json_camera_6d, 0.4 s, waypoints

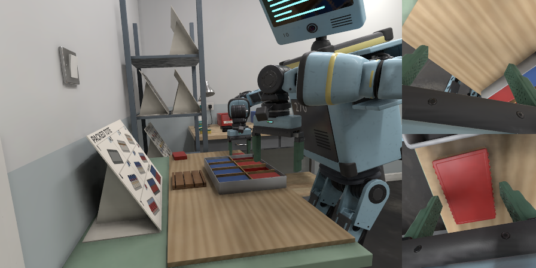R 197 96 1193, 5 99 16, -98 8 -17, 83. L 195 72 611, 5 98 17, -61 -10 78, 110. Base. Camera 344, -5 -99 -16
{"right": {"position": [0.197, 0.096, 1.193], "rotation": [0.185, 0.148, -0.971, -0.981, 0.083, -0.175], "gripper": 0.083}, "left": {"position": [0.195, 0.072, 0.611], "rotation": [-0.789, 0.139, -0.599, -0.613, -0.104, 0.783], "gripper": 0.110}, "base": [0.000, 0.000, 0.000]}

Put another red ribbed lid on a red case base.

{"right": {"position": [0.198, 0.102, 1.193], "rotation": [0.195, 0.148, -0.970, -0.979, 0.083, -0.184], "gripper": 0.083}, "left": {"position": [0.195, 0.072, 0.611], "rotation": [-0.794, 0.138, -0.592, -0.606, -0.106, 0.788], "gripper": 0.110}, "base": [0.000, 0.000, 0.000]}
